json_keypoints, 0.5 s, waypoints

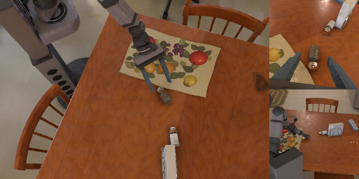R 354 -513 75, 4 -74 -67, -100 -6 0, 77. Camera 115 -861 1166, 11 33 -94, 90 -44 -5
{"arm": {"points": [349.1, -423.9, 155.5, 402.6, -510.1, 75.4, 306.3, -516.0, 75.5]}}

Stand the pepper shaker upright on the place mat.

{"arm": {"points": [347.8, -459.8, 107.0, 401.5, -545.9, 26.8, 305.1, -551.8, 26.8]}}
